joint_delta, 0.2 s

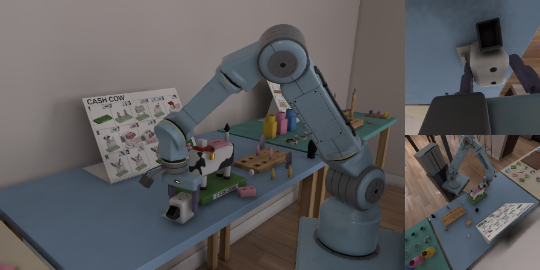R joints -45 34 -41 111 16 54 76, 510 123 44, 0 0 -100, -97 22 0, 60. Torso joints 404. Base. Camera 191 893 461, 29 -92 -27, -95 -31 2

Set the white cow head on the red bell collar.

R502500502499500503498481 B500500500
